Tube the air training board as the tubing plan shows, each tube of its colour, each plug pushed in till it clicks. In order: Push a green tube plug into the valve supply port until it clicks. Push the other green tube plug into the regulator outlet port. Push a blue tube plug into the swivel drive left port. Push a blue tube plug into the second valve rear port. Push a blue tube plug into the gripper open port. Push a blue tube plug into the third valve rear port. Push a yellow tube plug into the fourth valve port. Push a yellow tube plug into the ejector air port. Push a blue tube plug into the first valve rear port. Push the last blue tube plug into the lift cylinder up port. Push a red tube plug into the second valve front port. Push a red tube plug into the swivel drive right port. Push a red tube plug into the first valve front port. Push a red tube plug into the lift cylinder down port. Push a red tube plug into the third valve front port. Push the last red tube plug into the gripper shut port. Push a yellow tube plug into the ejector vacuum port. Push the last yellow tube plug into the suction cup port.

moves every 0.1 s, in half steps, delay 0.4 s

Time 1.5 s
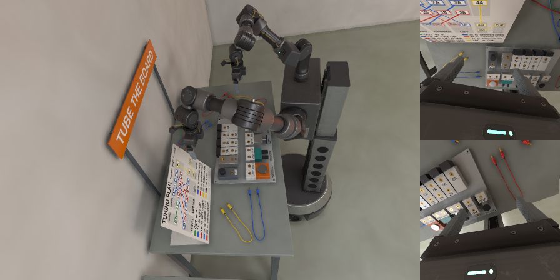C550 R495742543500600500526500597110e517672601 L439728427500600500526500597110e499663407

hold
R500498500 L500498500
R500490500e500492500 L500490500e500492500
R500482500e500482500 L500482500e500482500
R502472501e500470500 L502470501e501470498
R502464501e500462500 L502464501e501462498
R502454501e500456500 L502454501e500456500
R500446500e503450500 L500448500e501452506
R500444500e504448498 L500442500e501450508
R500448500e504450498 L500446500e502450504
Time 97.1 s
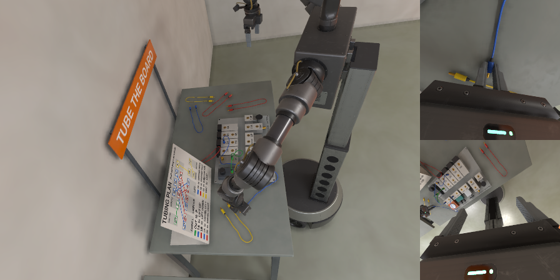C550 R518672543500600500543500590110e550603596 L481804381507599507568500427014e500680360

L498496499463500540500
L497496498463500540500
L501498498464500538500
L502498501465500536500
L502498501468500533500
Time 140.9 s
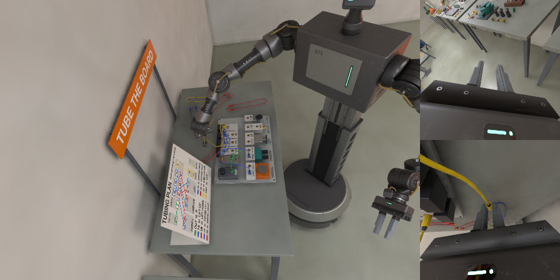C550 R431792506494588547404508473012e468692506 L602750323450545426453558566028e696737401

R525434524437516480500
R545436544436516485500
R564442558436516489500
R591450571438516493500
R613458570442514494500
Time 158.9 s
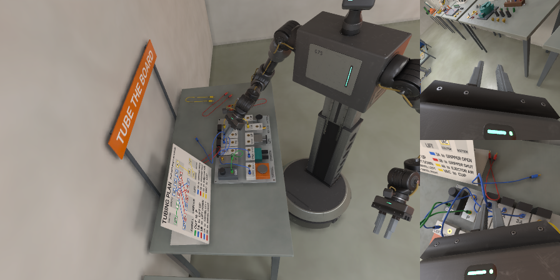C550 R469768473440575472457499590012e512738564 L602750323450545426453558566028e696737401

R465550484e520530483
R462540487e525530484
R467526490
R480512493
hold
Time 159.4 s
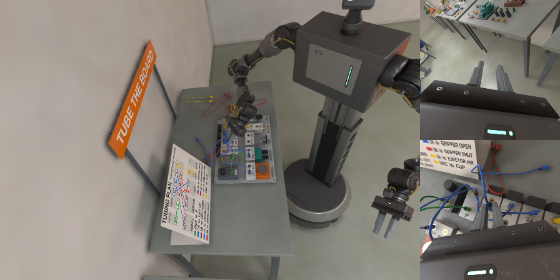C550 R467781469441576472456500590012e499730561 L602750323450545426453558566028e696737401

R498500499
hold
hold
hold
hold
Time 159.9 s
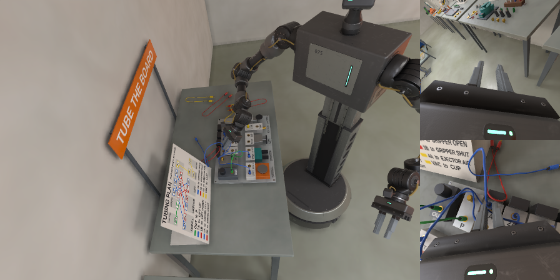C550 R462786467441576472456500590012e500732559 L602750323450545426453558566028e696737401

hold
R499504502
R499508502
R499510502
R499510502
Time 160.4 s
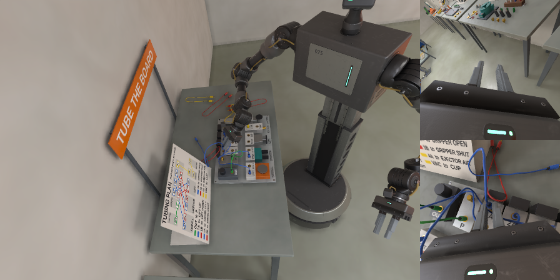C550 R462786467441576472456500590012e500732559 L602750323450545426453558566028e696737401

R500512500
R500514500
R500518500
R499524502
R499528502
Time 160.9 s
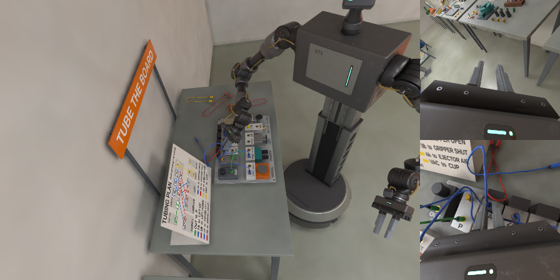C550 R462787467441575472456500590012e500731559 L602750323450545426453558566028e696737401

R496504499501500498500
R497504500
hold
hold
hold
